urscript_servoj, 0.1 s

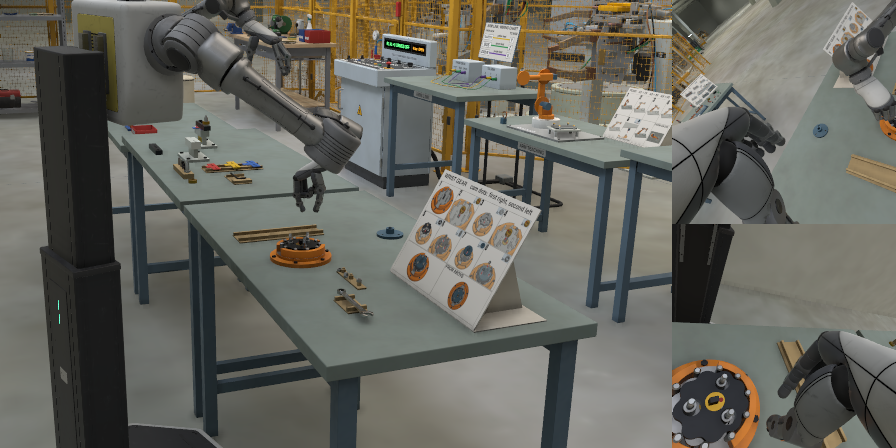R joints 38 41 -53 106 85 -77 -61, 493 -125 128, 0 -7 -100, -49 87 -6, 11, tips 15 31 134, 17 70 136, 7 47 80, -11 43 71. L joints 49 64 -26 128 82 -79 17, 568 211 467, 0 0 -100, -64 77 0, 104, tips 9 10 133, 25 -112 135, 6 -113 135, -11 -113 131. Torso joints 938. Base. Camera -840 -1970 743, 59 76 -28, 79 -61 2
servoj([0.6645, 0.7228, -0.9242, 1.8549, 1.4798, -1.3508, -1.0636]) # right
rq_move(228) # right
set_thumb([0.015, 0.031, 0.134]) # right
set_index([0.017, 0.070, 0.136]) # right
set_middle([0.007, 0.047, 0.080]) # right
set_ring([-0.011, 0.043, 0.071]) # right
servoj([0.8512, 1.1213, -0.4508, 2.2418, 1.4339, -1.3812, 0.2941]) # left
rq_move(0) # left
set_thumb([0.009, 0.010, 0.133]) # left
set_index([0.025, -0.112, 0.135]) # left
set_middle([0.006, -0.113, 0.135]) # left
set_ring([-0.011, -0.113, 0.131]) # left
set_torso([0.938])
set_base([0.000, 0.000, 0.0000])

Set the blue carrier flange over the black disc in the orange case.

servoj([0.6651, 0.7245, -0.9146, 1.8527, 1.4769, -1.3426, -1.0365]) # right
rq_move(221) # right
set_thumb([0.014, 0.028, 0.134]) # right
set_index([0.016, 0.073, 0.136]) # right
set_middle([0.006, 0.047, 0.080]) # right
